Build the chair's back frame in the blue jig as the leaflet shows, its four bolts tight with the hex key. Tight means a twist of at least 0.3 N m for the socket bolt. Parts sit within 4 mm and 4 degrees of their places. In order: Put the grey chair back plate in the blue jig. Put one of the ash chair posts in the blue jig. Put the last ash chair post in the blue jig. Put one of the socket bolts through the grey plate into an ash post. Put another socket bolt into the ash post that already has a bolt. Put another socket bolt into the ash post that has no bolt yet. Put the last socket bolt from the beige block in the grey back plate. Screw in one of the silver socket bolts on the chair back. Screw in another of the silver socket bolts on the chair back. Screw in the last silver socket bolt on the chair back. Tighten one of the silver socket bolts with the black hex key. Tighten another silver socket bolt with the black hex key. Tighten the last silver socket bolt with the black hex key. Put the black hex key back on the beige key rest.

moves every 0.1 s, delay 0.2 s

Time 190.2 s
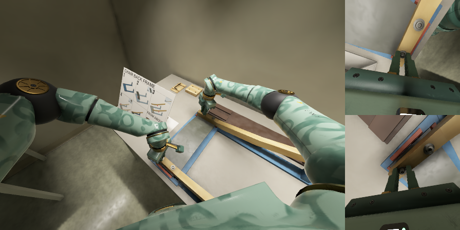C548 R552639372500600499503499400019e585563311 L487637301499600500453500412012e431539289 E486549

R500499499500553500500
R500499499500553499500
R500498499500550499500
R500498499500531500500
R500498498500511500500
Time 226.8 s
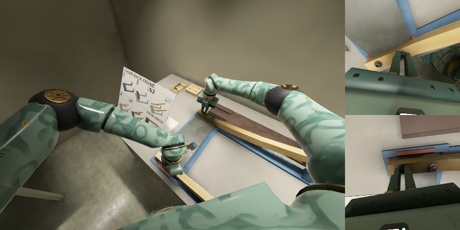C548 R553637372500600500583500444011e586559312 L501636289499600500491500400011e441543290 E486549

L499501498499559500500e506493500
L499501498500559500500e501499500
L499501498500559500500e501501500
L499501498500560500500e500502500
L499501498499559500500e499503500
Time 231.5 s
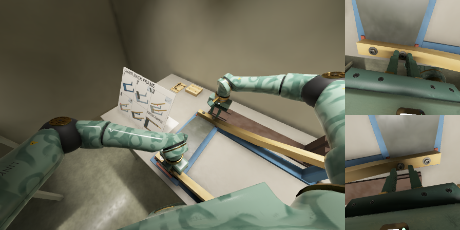C548 R566632361500600501413500548028e602546307 L501636289499600500582501443019e431566284 E486549

R500501499499495500500 L500500500500457500500e499508496
R500499500 L500499499500457500500e501501499
R500499500500500500500 L500499499500459500500e501500500
L500500499500455500500e500500500
L500500500500451500500e500500500
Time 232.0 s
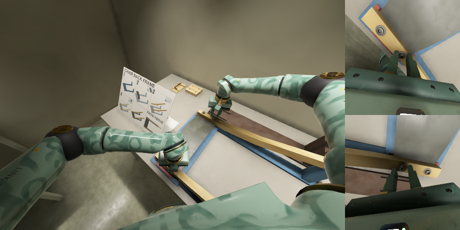C548 R566633361500600499404500528025e602546307 L501636289499600500599501515019e431570283 E486549

L500500500500458500500e500500500
L500500500500470500500
L500500499500484500500
L500499499500494500500
hold
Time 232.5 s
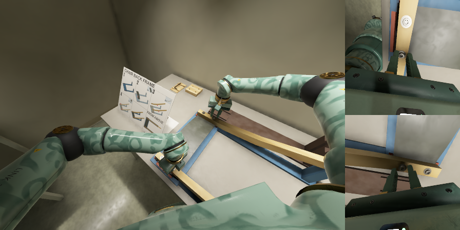C548 R566633361500600500404500528025e602546307 L501636289498600500565501576019e431571282 E486549

hold
R500503500501500500494 L500501499
R500506500 L499501498
R500507500 L499501498499500500500
R500506500
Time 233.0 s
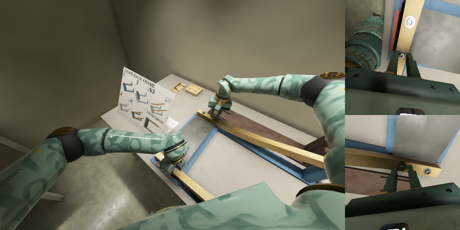C548 R566634361500600500404500528019e602547307 L500636289498600500564501577019e431571282 E486549

hold
hold
hold
hold
hold
R500500500500504500490 L500500499500503500490
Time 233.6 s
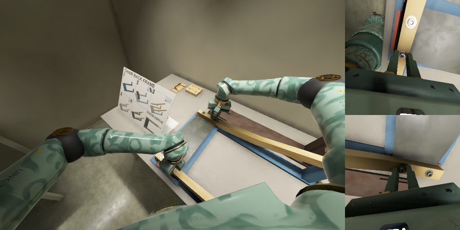C548 R566636361500600500404500528019e601548307 L500637289498600499564502577019e431571282 E486549

R500500500500524500500 L500500499500519500500
R500500500500546500500 L500499499500537500500
R500500500500557500500 L500500499500547500500
R500500500501559500497 L500500499500548500500
R500500500501559500500 L500500499500547500500
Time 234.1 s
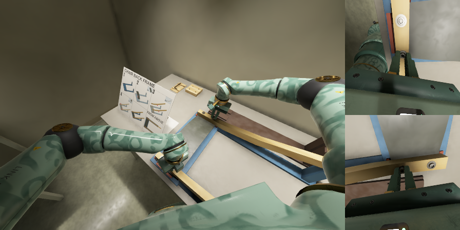C548 R566636361500600500433500575011e601549307 L500637288498600499591502541012e431566284 E486549

R500500500500560501500 L500500499500548500500
R500500500500559501500 L500500499500548500500
R500500500500556500500 L500500499500545500500
R500500500500478500500 L500500500500482500500
hold
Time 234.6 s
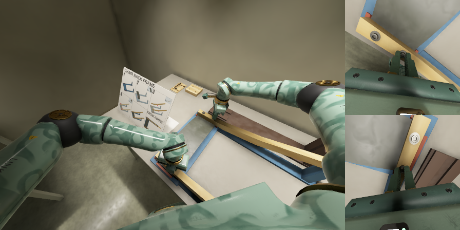C548 R566636361500600500534500594011e602551306 L500637289498600500591502458012e434557287 E486549

hold
hold
hold
R500500500500522500500 L500500500500517500500
R500500500500544500500 L500500500500535500500
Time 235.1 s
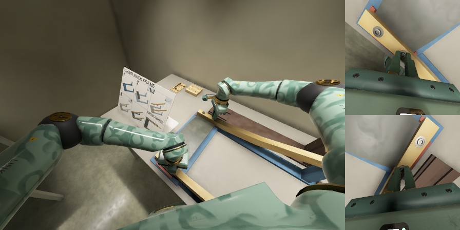C548 R566636361500600500495500600011e602551306 L500637288498600500599502488012e433560286 E486549

R500500500500554500500 L500500499500543500500
R500500500500554500500 L500500499500543500500
R500500500500555500500 L500500499499544500500
R500500500500554500500 L501500499499544500500
R500500500500553500500 L501500498500543499500
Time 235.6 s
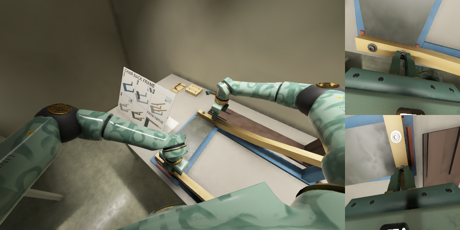C548 R566636361500600500576500565011e603553305 L500637289498600500566501425012e436553288 E486549

R500500500500554500500 L501500498500543499500
R500499500500554500500 L501500498499543500500
R500499500500554499500 L501500498499544500500
R500499500500555499500 L501500497499544499500
R500499500501554500500 L500500497499543499500
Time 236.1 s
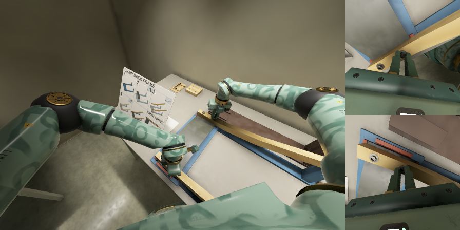C548 R566636361500600499593500463011e603556304 L500637289498600500485500401012e439546290 E486549

R500499500501555500500 L500500497499544500500
R500499500500554500500e500503499 L500500496499544500500e506493500
R500499500500554500500 L500500496499543500500
R500499500500554500500 L500500496499543500500
R500499500501554500500 L499500496499543500500e501498500
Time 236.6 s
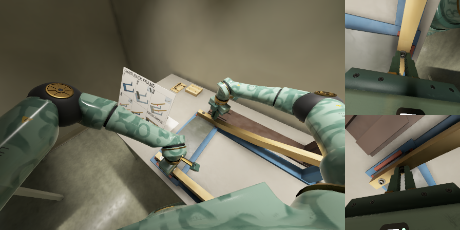C548 R566636361500600500529500404011e603558303 L501637289498600500423499436012e443541290 E486549

R500499500500554500500 L499500497499544500500e499501500
R500499500500555500500 L498500498499544500500e499501500
R500499500500551500500 L498500499499541500500e498503500
R500499500500532500500 L499500499499525500500
R500499500500512500500 L499500499500509500500
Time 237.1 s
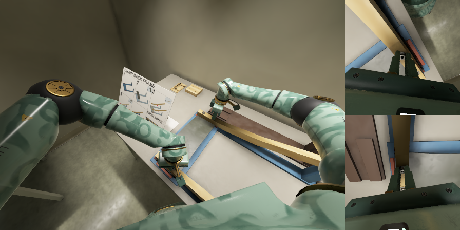C548 R566636361500600500432500427011e603562302 L500637289498600499401498514012e443540290 E486549

hold
hold
R500499500500475500508 L499500500500492501507
R500499500500450500500 L499500500500484501500
R500500500501440500500 L500500500500480500500
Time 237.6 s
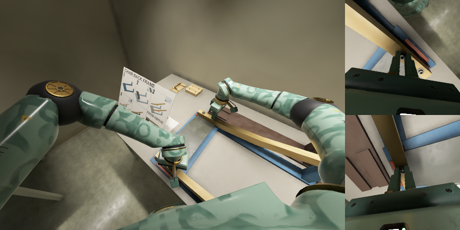C548 R566636361500600500446500416019e603562302 L500637288498600499401498510019e443541290 E486549

R500500499501440500500 L500500500500480500500
R500500499500441500500 L500500500500481500500
R500500499500440499500 L500500500500481500500
R500499500500440500500 L500500500501481500500
R500499500500440500500 L500500500501481500500
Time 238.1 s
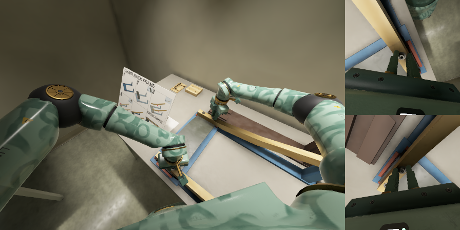C548 R566636361500600500551500414019e603558303 L500637289498600499403498475019e441543290 E486549

R500499500500440500500 L500500500500480500500
R500500499500440500500 L500500500500480500500
R499500499500440500500 L499500500500481501500
R500500500501440500500 L499500500500481501500
R500499500501440500500 L500500500500481500500
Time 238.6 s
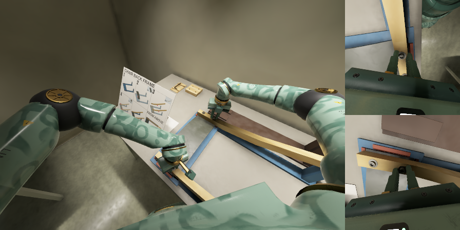C548 R566636361500600500600500495019e603555304 L500637289498600499416498445019e440546290 E486549

R500500499500440500500 L500500499501481500500
R500500500500440500500 L500500499500481500500
R500499500500440500500 L500500500500481500500
R500499500500440500500 L500500500500481500500
R499500499500441500500 L500500500500481500500
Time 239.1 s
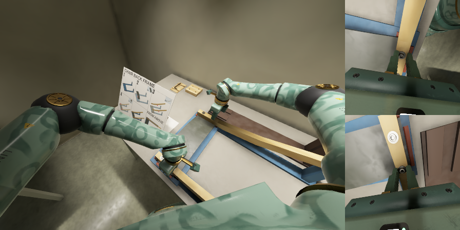C548 R566636361500600501549499587019e603553305 L500637288498600499441498419019e438548289 E486549

R500500499500441500500e498492503 L500500500500481500500
R500499500500441500500 L500500500501481501500
R500499500500440500500 L500500499501481500500
R500500499500440500500 L500500499500481500500
R500500499500440500500 L500500500500481500500
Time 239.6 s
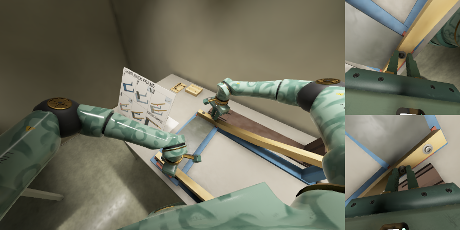C548 R566637361500600501445499584019e602550306 L500637288498600500473499404019e437551289 E486549

R500500500500444499500 L500500500500483500500
R500499500500465500500 L499500500500489500500
hold
hold
hold
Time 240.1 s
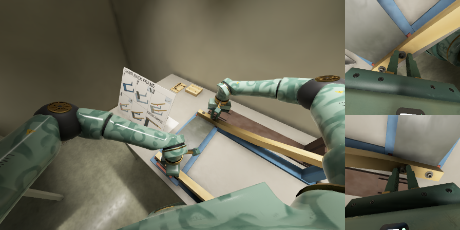C548 R566637361500600500403499523019e601548307 L500637289498600499497499400019e435553288 E486549

R500500500500524499490 L500500499500511500490
R500500500500549499500 L500500499500522500500e503496501
R500500499500560500500 L500500497500527500500
R500499499500492500500 L500499499500497500500
hold
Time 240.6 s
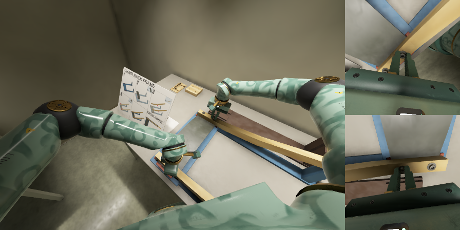C548 R566637361500600500431500573012e601549307 L500637289498600501472500404013e436552289 E486549

hold
hold
hold
R500499499500524500500
R500499499500547500500
R500499499500556500500
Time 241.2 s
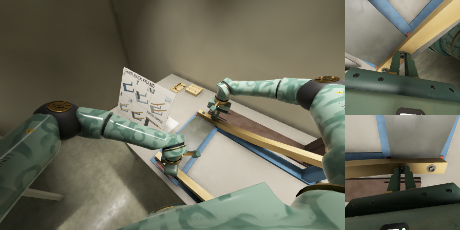C548 R566637361501600500414500551012e601549307 L500637289498600500484500401012e436553288 E486549

R500499499500556500500
R500499500501557500500
R500499500501557500500
R500499500500556500500
R500499500500557500500
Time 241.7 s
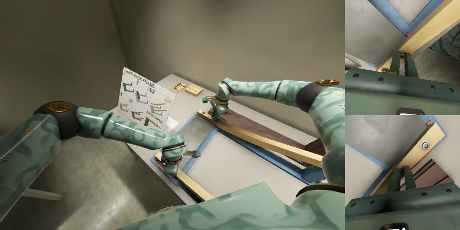C548 R566637361500600500499500600012e602552306 L500637289498600500485500401012e436553288 E486549

R500499500501557500500
R500499500501556500500
R500499500501556500500
R500499501500557499500
R500499501500557500500
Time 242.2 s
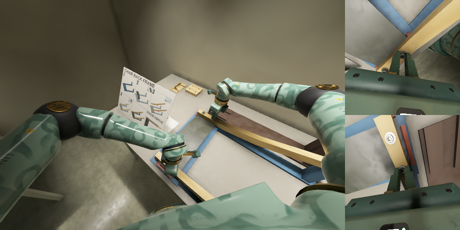C548 R566637361500600500591500542012e603554305 L500637289498600500484500401012e436553288 E486549

R500499501501557500500
R500499501501556500500e501502499
R500499501501557499500
R500499501500557499500
R500499501501556500500
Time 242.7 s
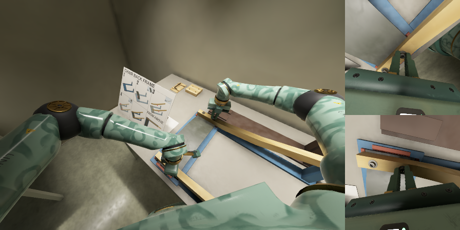C548 R566637361500600500582500443012e603557304 L500637289498600500485500401012e436553289 E486549

R500499501501556500500
R501499500501556500500
R500499500500557500500
R500499500500557500500
R500499501500557500500
